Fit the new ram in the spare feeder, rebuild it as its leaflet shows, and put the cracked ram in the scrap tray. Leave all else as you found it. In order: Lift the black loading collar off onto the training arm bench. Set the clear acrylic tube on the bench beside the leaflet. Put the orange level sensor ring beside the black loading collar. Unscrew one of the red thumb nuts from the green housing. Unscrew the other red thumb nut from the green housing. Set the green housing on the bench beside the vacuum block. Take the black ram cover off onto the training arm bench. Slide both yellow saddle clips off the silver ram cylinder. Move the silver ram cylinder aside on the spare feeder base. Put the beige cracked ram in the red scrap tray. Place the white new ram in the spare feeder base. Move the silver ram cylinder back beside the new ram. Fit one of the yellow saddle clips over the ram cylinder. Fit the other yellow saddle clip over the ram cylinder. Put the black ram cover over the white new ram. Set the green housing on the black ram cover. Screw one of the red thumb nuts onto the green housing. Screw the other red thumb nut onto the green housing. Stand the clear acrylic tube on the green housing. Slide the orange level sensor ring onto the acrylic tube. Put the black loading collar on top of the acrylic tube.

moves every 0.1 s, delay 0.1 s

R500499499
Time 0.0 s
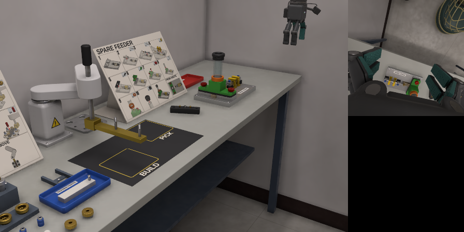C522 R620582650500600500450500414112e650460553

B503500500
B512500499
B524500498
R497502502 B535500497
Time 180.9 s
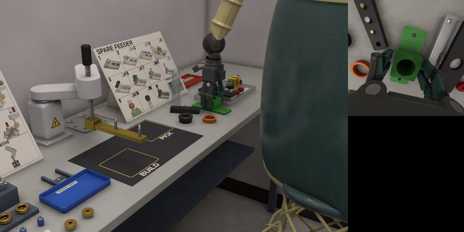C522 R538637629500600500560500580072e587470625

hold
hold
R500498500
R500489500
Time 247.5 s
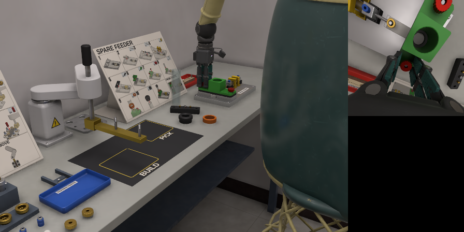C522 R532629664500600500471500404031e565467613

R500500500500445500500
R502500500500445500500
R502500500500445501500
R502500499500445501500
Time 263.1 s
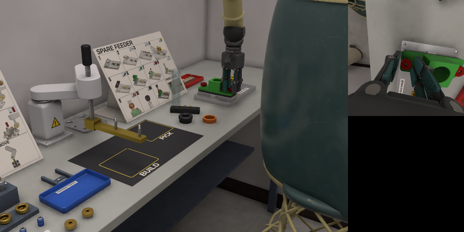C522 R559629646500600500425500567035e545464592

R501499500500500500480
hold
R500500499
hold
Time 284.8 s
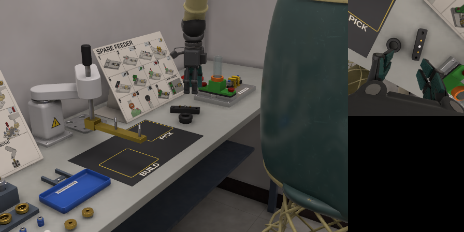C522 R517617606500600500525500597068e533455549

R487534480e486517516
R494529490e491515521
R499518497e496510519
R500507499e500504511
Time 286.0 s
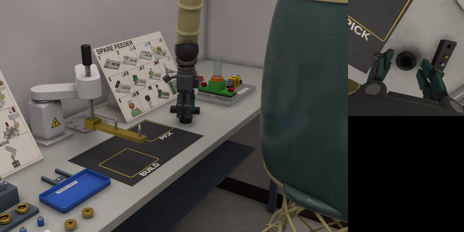C522 R511636597499600500522500598068e525465559

R501509500
R500502499
hold
hold
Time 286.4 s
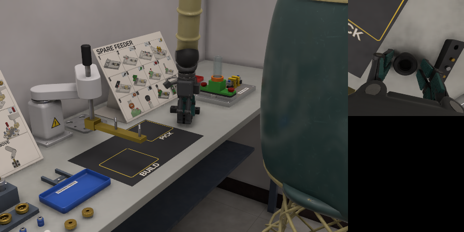C522 R511641597499600500522500598068e524468564

R500500500500500500472
hold
hold
hold
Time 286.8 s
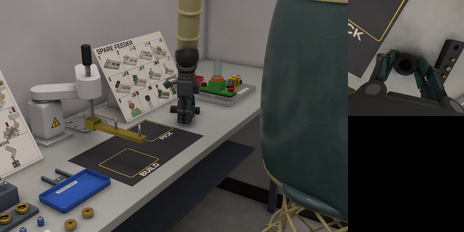C522 R511641597499600500522500598051e524468564

R500498500
R500490501
R501479502
R505467506
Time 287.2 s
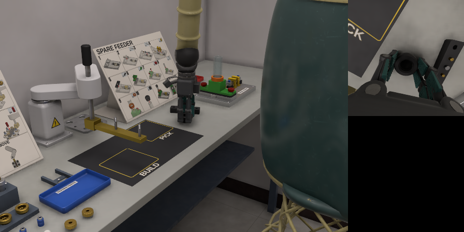C522 R511639598499600500522500598050e525467562

R509459513
R514461523
R519466531
R521470535e519485504
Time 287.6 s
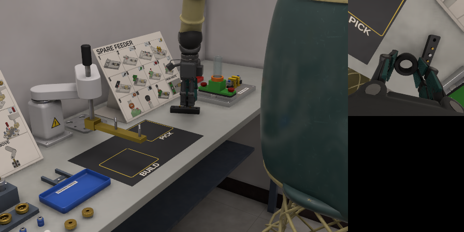C522 R516622605499600500522500598050e533456554

R522470537e518487506
R521470537e516489504
R520470536e514490504
R520470536e514491505
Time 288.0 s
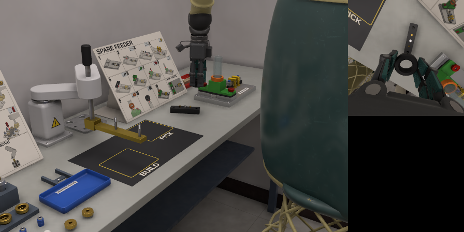C522 R525609621499600500522500598050e542450557

R521470536e514491506
R522471535e514493507
R522471536e515493508
R523470536e514494509
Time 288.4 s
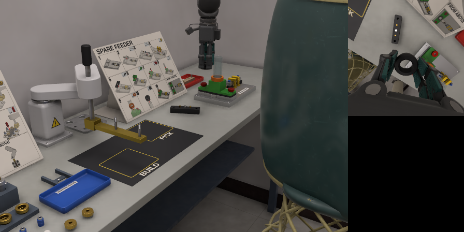C522 R533597635499600500522500598050e547447559

R523472536e514495512
R522483534e512498518
R519497529e508503522
R512509519e503506520
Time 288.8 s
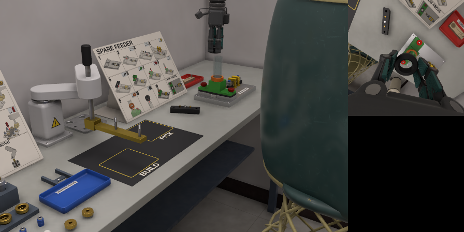C522 R543586650499600500522500598050e554444565

R504516506e498507514
R500511500e497505507
Re499502502
hold
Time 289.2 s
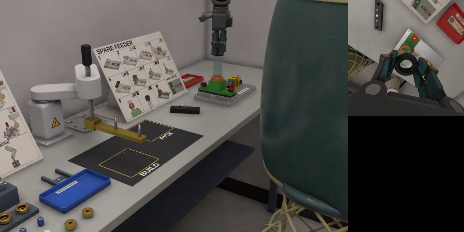C522 R546591656500600500522500598050e554447572

hold
R500503499
R500505498
R500506498
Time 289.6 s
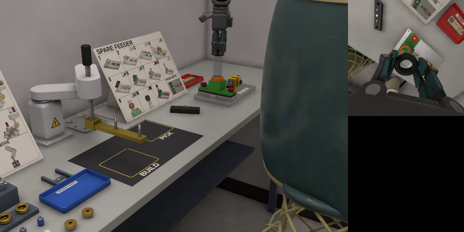C522 R546591655499600500522500598050e554447572

R499506498
R499504499
hold
hold
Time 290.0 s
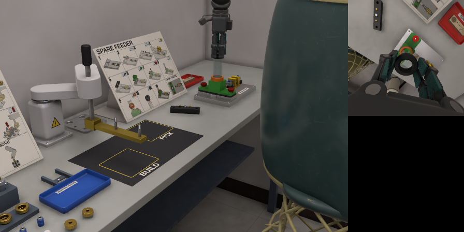C522 R546594655499600500522500598050e553448573

hold
hold
R500504499
R500508499
R500506500
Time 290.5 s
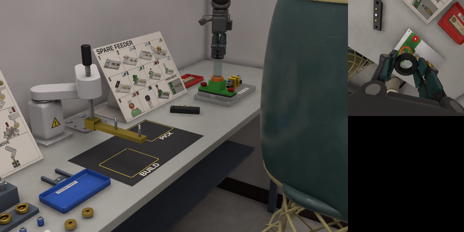C522 R546594655499600500522500598050e553448574

R500502500
hold
hold
R500502500500500499517
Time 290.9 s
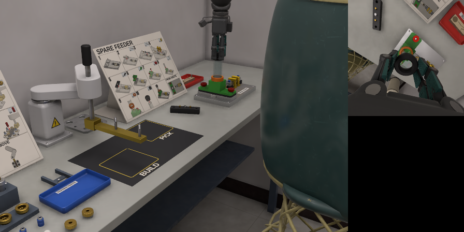C522 R546596655499600500522500598050e553448575

hold
hold
hold
R500493499
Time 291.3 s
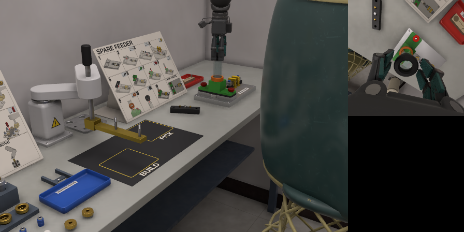C522 R546596655500600500522500598068e552449575

R500482498
R502470494
R506460488
R513461477500500500522
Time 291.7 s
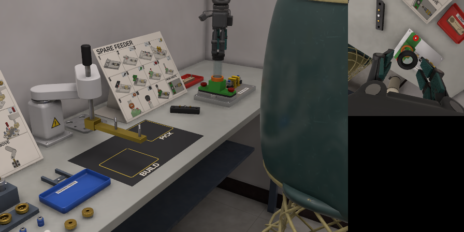C522 R546587653500600500522500598068e554446569

R521472463
R525483455
R525488454e522481462
R522491460e520485467
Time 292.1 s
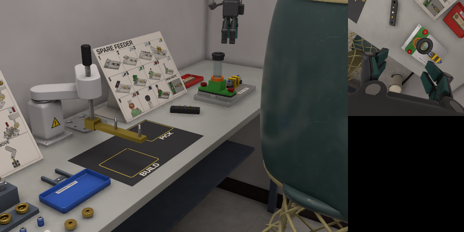C522 R556576638500600501522499598090e561437552

R517494470e513491475
R510497482e506496485
R504499493e501498495
Re499500500
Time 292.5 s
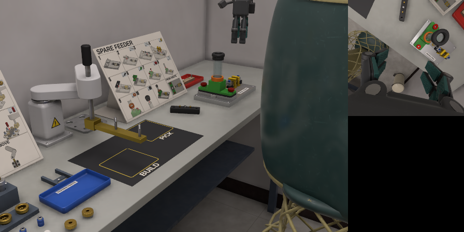C522 R562574627500600501522499598090e568432541

hold
hold
hold
hold
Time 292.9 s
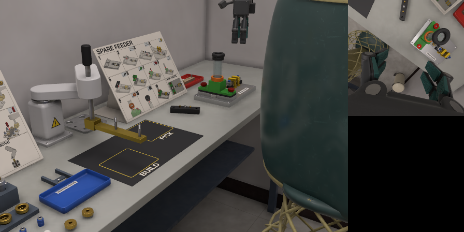C522 R562574627500600500522500598090e568432540

hold
hold
hold
hold
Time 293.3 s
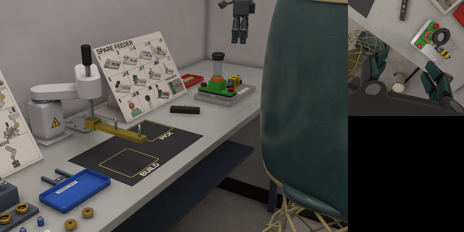C522 R562574627500600500522500598090e568432541

hold
hold
hold
hold
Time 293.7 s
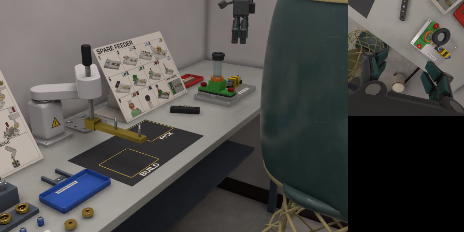C522 R562574627500600500522500598090e568432541

done
